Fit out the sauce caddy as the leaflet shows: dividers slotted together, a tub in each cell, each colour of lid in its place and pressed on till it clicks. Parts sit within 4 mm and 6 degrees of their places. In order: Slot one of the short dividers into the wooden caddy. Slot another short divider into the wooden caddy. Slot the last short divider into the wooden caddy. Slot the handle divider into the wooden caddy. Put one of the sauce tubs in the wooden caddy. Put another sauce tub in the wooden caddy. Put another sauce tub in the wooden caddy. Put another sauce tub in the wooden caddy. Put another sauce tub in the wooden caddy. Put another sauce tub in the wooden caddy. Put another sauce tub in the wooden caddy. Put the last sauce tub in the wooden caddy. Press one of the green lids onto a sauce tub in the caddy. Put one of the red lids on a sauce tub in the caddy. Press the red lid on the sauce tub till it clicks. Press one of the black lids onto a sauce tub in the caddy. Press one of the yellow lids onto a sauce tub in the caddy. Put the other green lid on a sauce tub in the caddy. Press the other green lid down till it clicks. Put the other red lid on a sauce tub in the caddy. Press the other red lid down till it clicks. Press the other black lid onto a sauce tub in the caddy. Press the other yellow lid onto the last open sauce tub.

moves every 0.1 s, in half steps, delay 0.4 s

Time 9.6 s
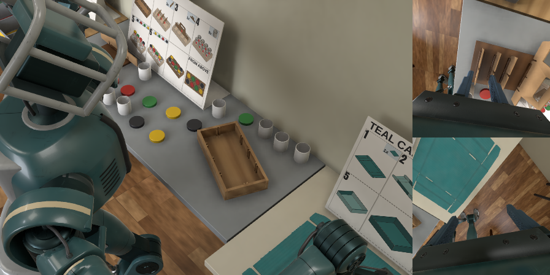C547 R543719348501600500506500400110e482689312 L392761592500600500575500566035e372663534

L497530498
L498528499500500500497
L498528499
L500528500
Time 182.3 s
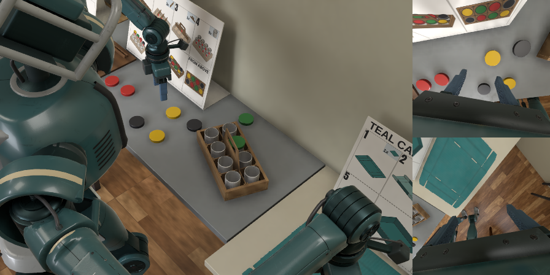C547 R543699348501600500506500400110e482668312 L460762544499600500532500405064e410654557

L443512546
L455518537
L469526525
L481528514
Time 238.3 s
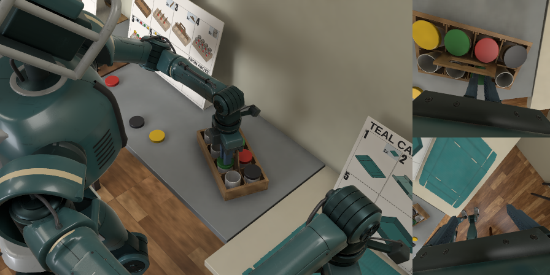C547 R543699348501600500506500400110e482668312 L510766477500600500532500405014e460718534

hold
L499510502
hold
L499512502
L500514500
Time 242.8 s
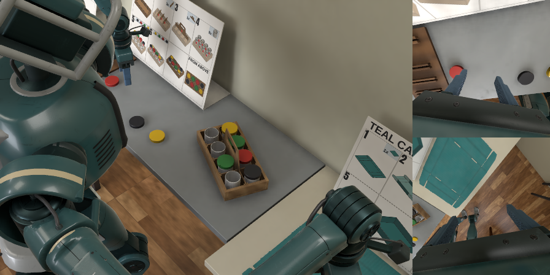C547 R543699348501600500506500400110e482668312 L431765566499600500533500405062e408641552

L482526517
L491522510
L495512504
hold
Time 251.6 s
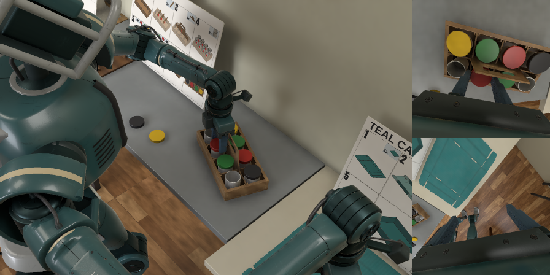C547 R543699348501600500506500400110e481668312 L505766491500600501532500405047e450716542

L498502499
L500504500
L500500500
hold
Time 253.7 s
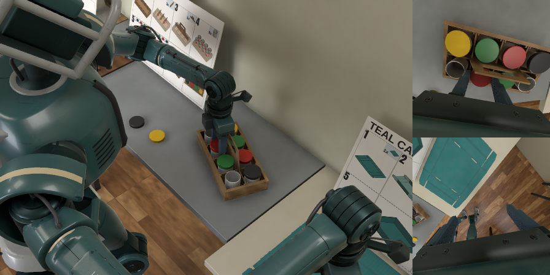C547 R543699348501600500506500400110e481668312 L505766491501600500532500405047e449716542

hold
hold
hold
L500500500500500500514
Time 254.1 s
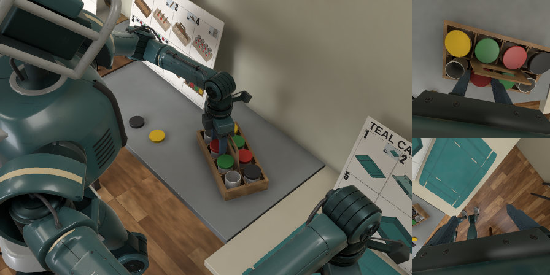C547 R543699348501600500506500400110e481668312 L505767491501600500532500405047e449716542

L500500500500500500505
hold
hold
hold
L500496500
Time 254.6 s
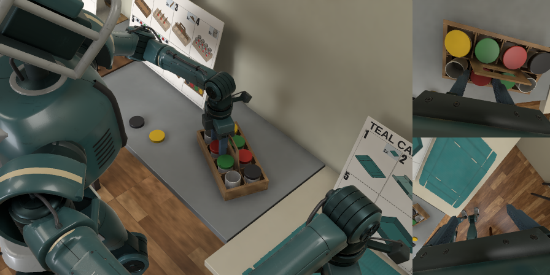C547 R543699348501600500506500400110e481668312 L505767491501600500532500405056e449716542

L500494500
L500494500502500501500
L497494501
hold
hold
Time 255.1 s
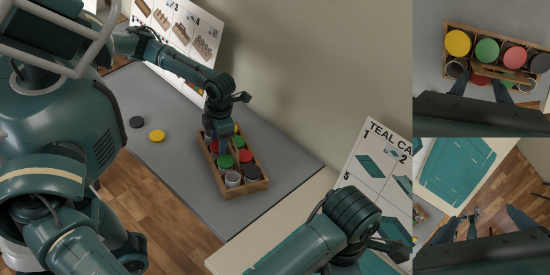C547 R543699348501600500506500400110e481668312 L505767491501600500532500405052e449716542

L500500500499500502462
hold
hold
hold
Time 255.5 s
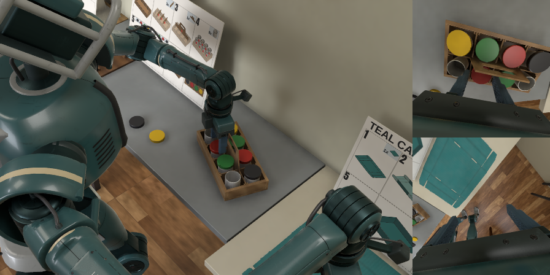C547 R543699348501600500506500400110e481668312 L505765491500600501532500405052e450716542

hold
hold
hold
hold
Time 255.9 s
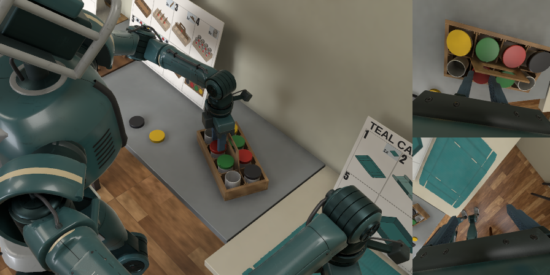C547 R543699348501600500506500400110e481668312 L505765491499600500532500405034e450716542

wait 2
L500504500
L502506501
L500506500
L500506500
L500506500
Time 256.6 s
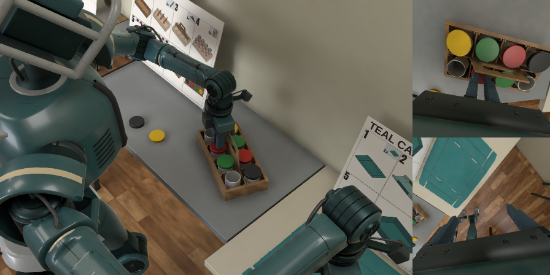C547 R543699348501600500506500400110e481668312 L505765491499600500532500405014e450716542

L500506500
L500506500
L500506500
L500508500
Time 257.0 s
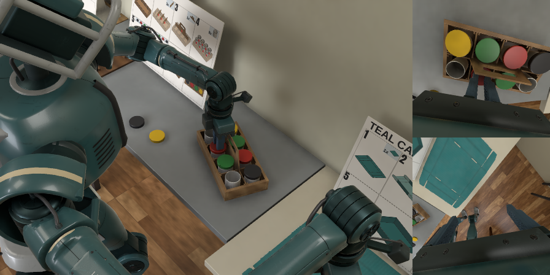C547 R543699348501600500506500400110e481668312 L505767491499600500532500405014e450716542

L500510500
hold
L500512500
L500514500
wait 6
L498510499
L498504499
L498494499
L497482501
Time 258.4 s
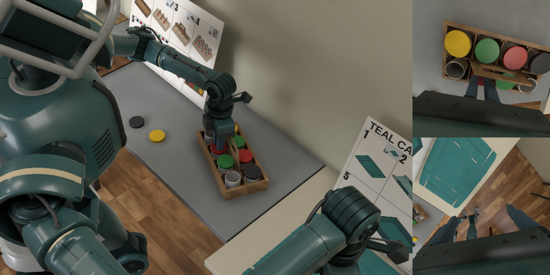C547 R543699347501600500506500400110e481668312 L506767491500600500532500405014e450716542

L493468507
L484462513
L468474526
L452488542500498500540
L443498548500500500540
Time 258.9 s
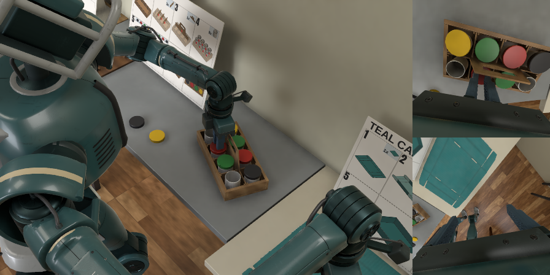C547 R543699348501600500506500400110e481668312 L505765491499600500532500405014e450716542

L442502550500502500540
L441504547500514500537
L440506546500528500500
L438506545500534500500
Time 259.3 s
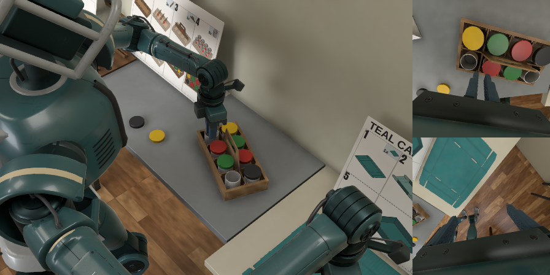C547 R543699348501600500506500400110e481668312 L500760495500600500532500405014e443710548

L438508542500534500500
L434510540500536500500
L433508535499536502500
L433510532499534502500
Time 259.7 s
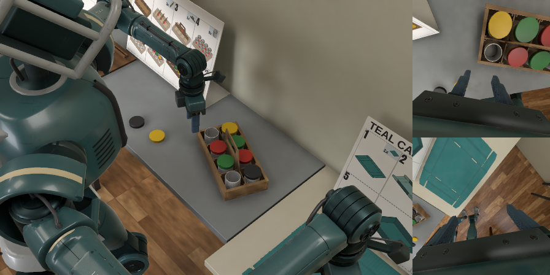C547 R543699348501600500506500400110e481668312 L485761507500600500522500402052e430696557

L433512532500534500500
L433512532500534500500
L429514530500534500500
L433514527500532500500
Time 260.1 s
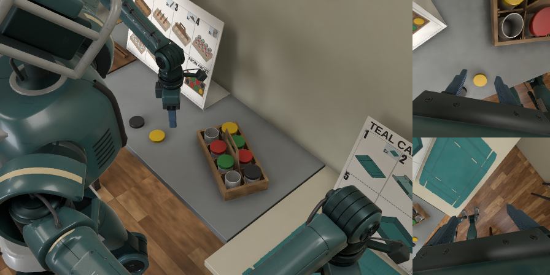C547 R543699348501600500506500400110e481668312 L471762516500600500495500400062e421675561

L435516528500532500500
L447522525500520500500
L462530518
L475530512
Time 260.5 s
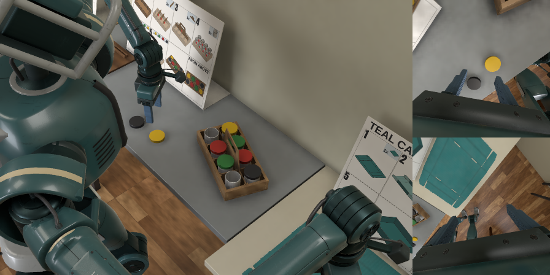C547 R543699348501600500506500400110e481668312 L456765523500600500470500405062e419657559

L487522508
L495512504
hold
hold
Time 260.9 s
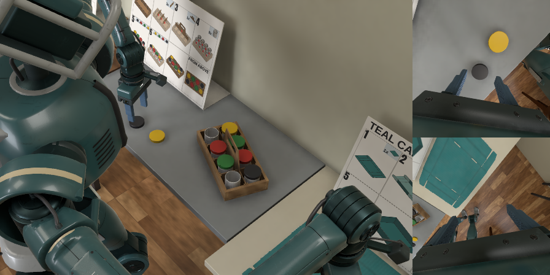C547 R543699348501600500506500400110e481668312 L444770528501600500456500410062e419652558

L500500500
hold
hold
L502506501
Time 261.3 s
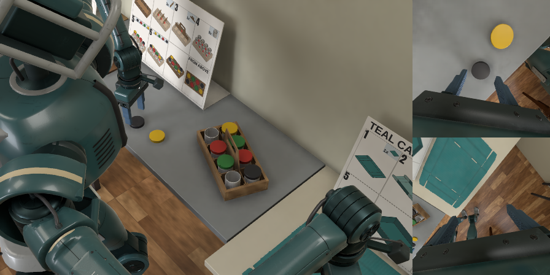C547 R543699348501600500506500400110e481668312 L443773529500600500456500410062e419654559

L503512499
L503516499502500501500
L502520501
L502520501
L500520500
L500518500
L500514500
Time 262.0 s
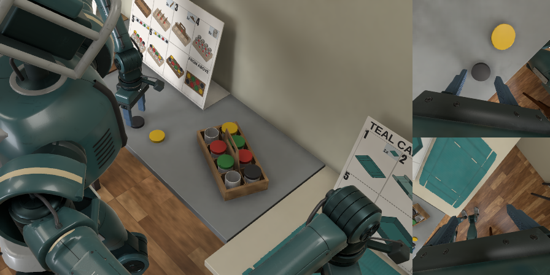C547 R543699348501600500506500400110e481668312 L443775529500600500456500410062e419657559

hold
hold
L500500500500500500476
hold
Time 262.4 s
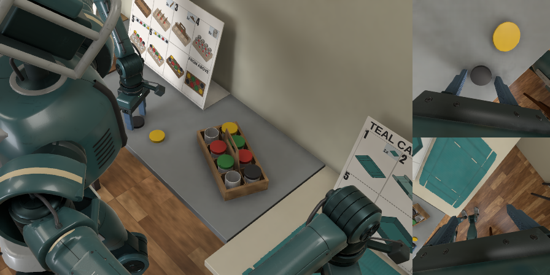C547 R543699348501600500506500400110e481668312 L443779529500600500456500410062e419662560

hold
hold
hold
hold
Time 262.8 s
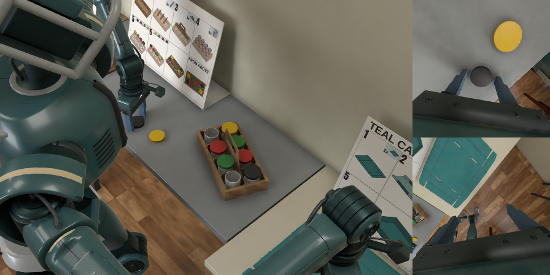C547 R543699348501600500506500400110e481668312 L443780529500600501456500410060e419662560

L500500500500500500491
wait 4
L500484500
L500464500
L507442497
L517430492
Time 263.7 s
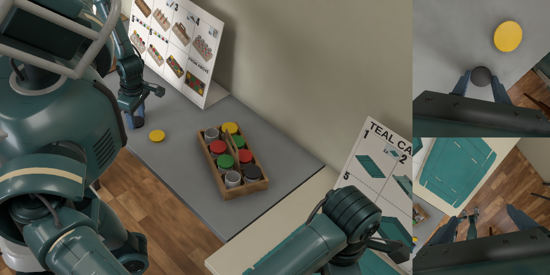C547 R543699348501600500506500400110e481668312 L443780529500600501456500410046e419662560

L543438483
L567454473
L578464466
L581468466
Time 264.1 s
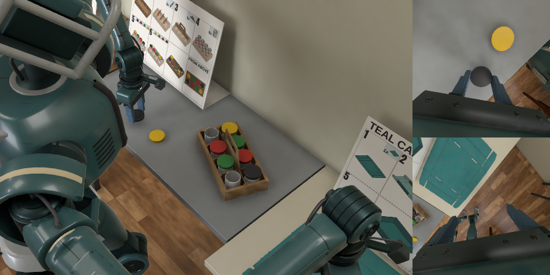C547 R543699348501600500506500400110e481668312 L444773529500600501456501410046e419655559

L584472465
L585472463498502499500
L584472465
L583472467e528642495
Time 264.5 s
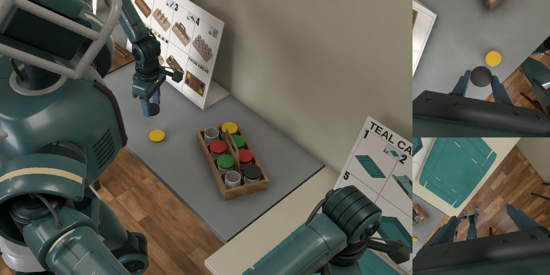C547 R543699348501600500506500400110e481668312 L456762523500600501456500410046e420652558

L584472465
L583474467
L579486469
L570500468
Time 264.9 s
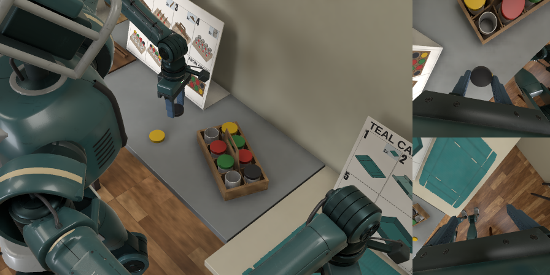C547 R543699348501600500506500400110e481668312 L475755516500600500455500411046e421674561

L550514476
L529522486
L512516493
hold
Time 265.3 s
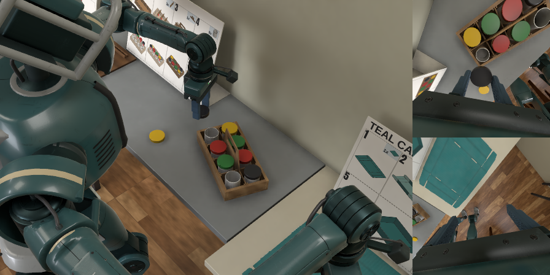C547 R543699348501600500506500400110e482668312 L495750508500600500455499411046e434701555

hold
L500500500
hold
hold
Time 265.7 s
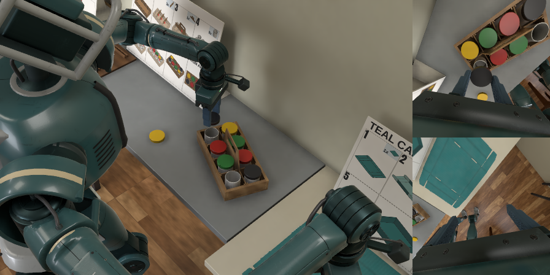C547 R543699348501600500506500400110e482668312 L500753505500600500455500411046e441708550

L500506500
L501512503
L501520503
L501526503
L499530502
L498530499
L500530500
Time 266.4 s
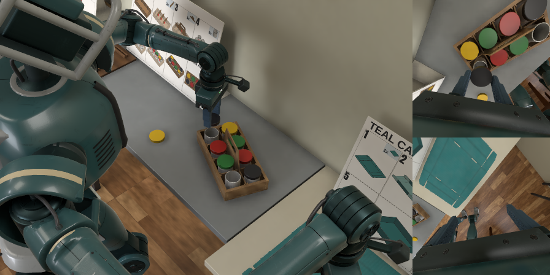C547 R543699348501600500506500400110e482668312 L500755505500600500455500411046e441709550

L500528500500498500500
L500522500
L500514500
L500508500
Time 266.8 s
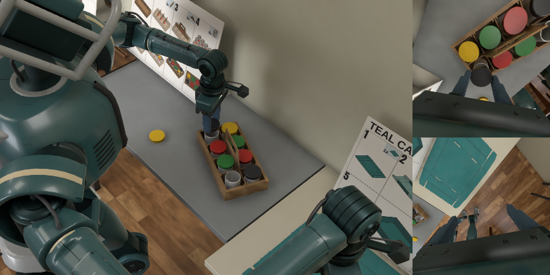C547 R543699348501600500506500400110e482668312 L500761505500600500455500411046e440710549

hold
hold
hold
hold
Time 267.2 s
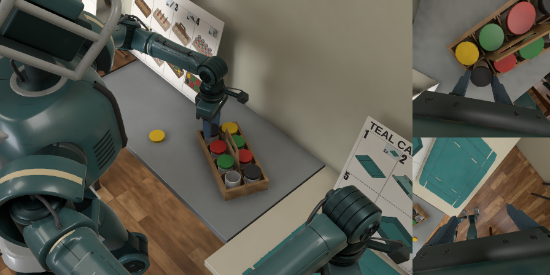C547 R543699348501600500506500400110e482668312 L500766505500600500456500410046e439712549

hold
L501502503
L501504503
hold
L500504500
L500504500
L500504500
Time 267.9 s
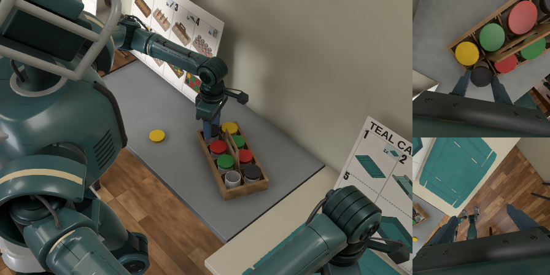C547 R543699348501600500506500400110e482668312 L500766506500600500456500410046e439712549

L500504500
L500504500
L500506500
hold
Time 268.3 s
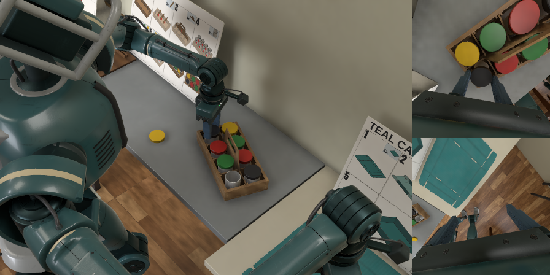C547 R543699348501600500506500400110e482668312 L501767506500600500456500410046e439712549

L500502500
L500502500
L500504500
L500504500
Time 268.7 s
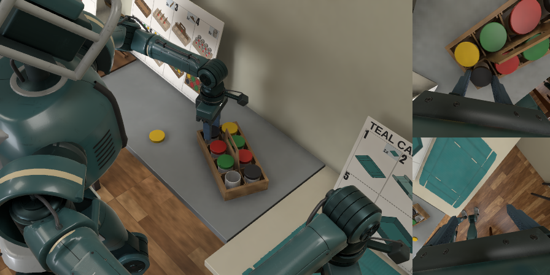C547 R543699348501600500506500400110e482668312 L501768506500600500456500410046e439712548

L500504500
L500506500
L500506500
L500506500
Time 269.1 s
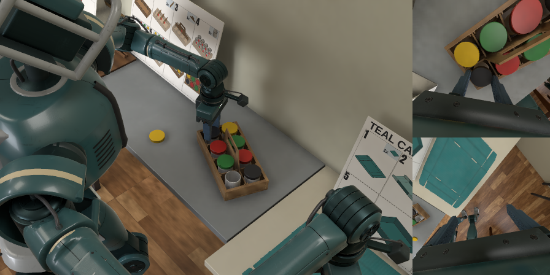C547 R543699348501600500506500400110e482668312 L501768506500600500456500410046e439713548

L500508500
L500510500
hold
L500512500
L500514500
L502500501
L500500500
L500502500
hold
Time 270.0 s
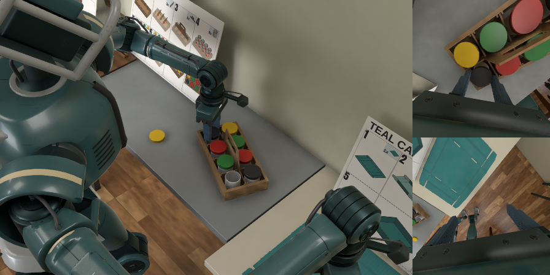C547 R543699347501600500506500400110e482668312 L501769506500600500456500410046e439713548

hold
hold
L500502500500500500515
L500502500500500500505
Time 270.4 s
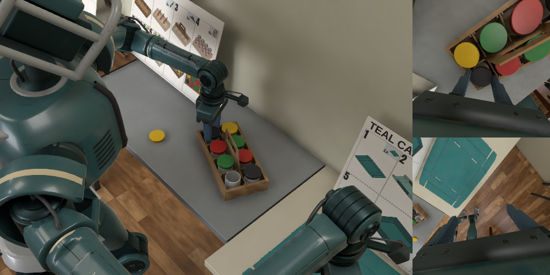C547 R543699348501600500506500400110e482668312 L501769506500600500456500410046e439713548

hold
L500500500
hold
L500496500
L500492500
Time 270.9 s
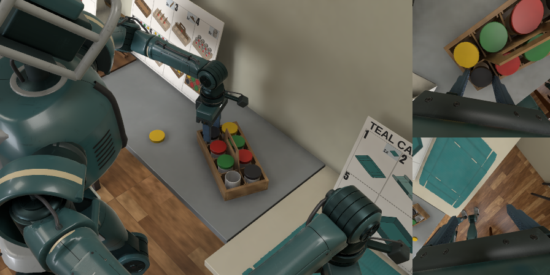C547 R543699348501600500506500400110e482668312 L501769506500600500456500410052e439713548

L500488500
L500486500
L500482500
L500480500500500500511
L497476501
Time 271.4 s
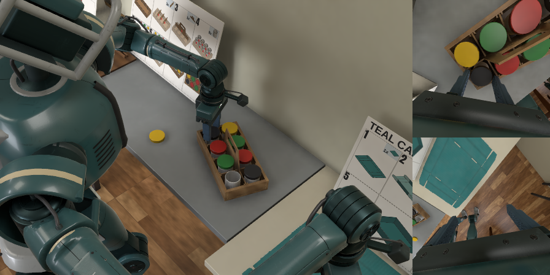C547 R543699348501600500506500400110e482668312 L501768506500600500456500410051e439713548

L492474502500496500500
L483480503500482500500
L474488507500470500500
L470496509500466500500
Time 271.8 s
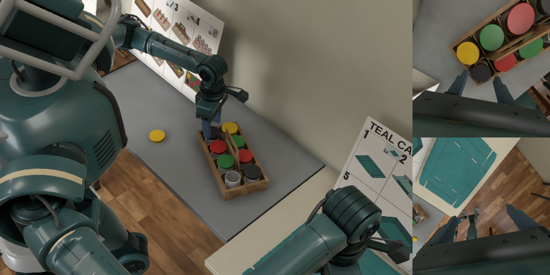C547 R543699348501600500506500400110e482668312 L501764506500600500456500410056e439711549

L471500507500464500500
L469502506499464502500
L467502506499464502500
L468502508500464500500
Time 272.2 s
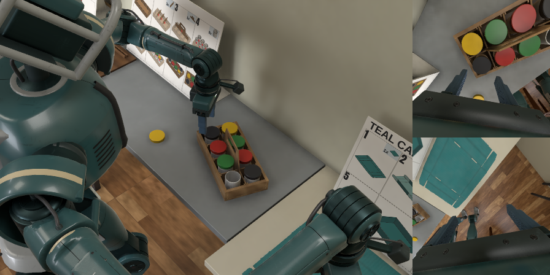C547 R543699348501600500506500400110e482668312 L496760507501600500470500404062e437709551

L468502508500464500500
L469500506500464500500
L467500506500462500500
L467502506500462500500
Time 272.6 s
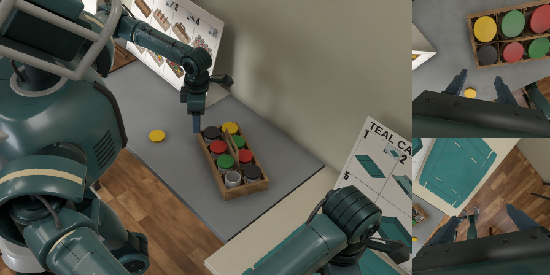C547 R543699348501600500506500400110e482668312 L490760508500600500494500400062e431705554

L467502506499464502500
L469500506499466502500
L468500508500464500500
L468502508500464500500
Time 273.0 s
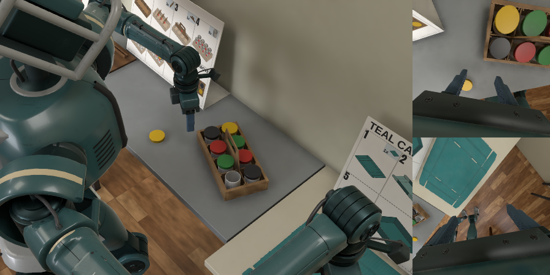C547 R543699348501600500506500400110e482668312 L483760509501600500526500403062e425699557

L468502508500464500500
L469502506500464500500
L469504506500464500500
L469508506499462502500
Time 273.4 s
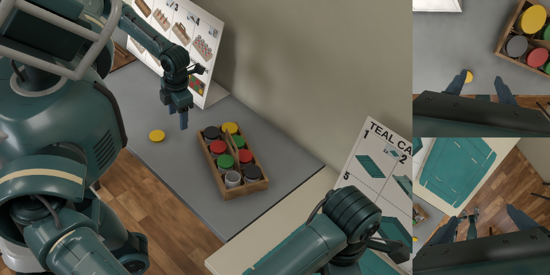C547 R543699348501600500506500400110e482668312 L476761511500600500551500414062e421690559

L471512507499464502500
L474516507500464500500
L478518504500464500500
L479522503500474500500
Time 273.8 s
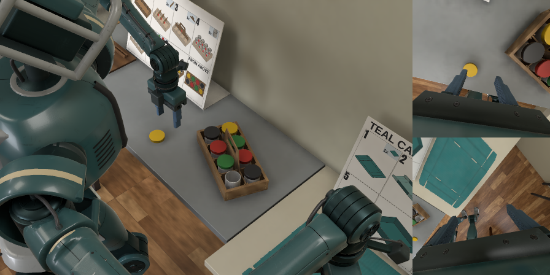C547 R543699348501600500506500400110e482668312 L469762512500600500572500431062e421677561

L483526503500488500500
L488524504
L489522502
L493518500
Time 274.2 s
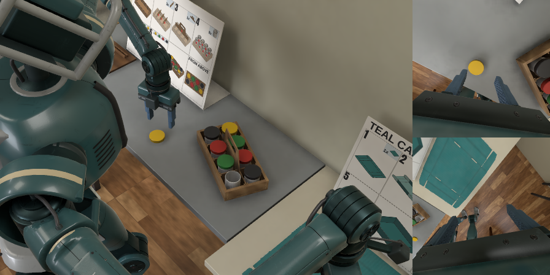C547 R543699348501600500506500400110e482668312 L464765513500600500587500451062e422670561

L496514499
L496512499
L496510502
hold
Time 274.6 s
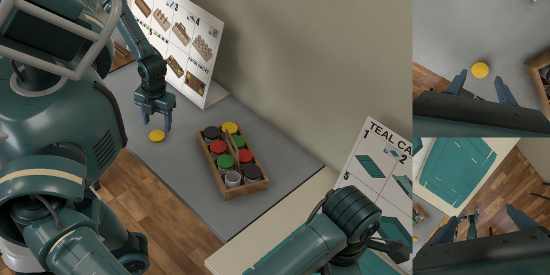C547 R543699348501600500506500400110e482668312 L461770513500600500589500455062e422672561

hold
hold
hold
hold
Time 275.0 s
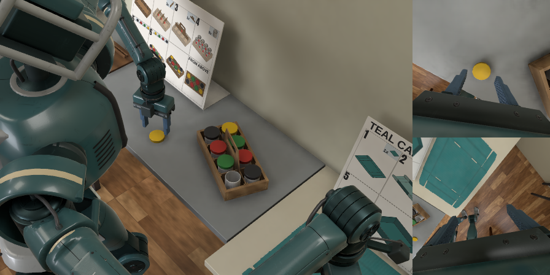C547 R543699348501600500506500400110e482668312 L460773514500600500589500455062e421674561

L501504498
L501510498500498500500
L501518498
L501522498
L499522497502500501500
L500520500
L500518500
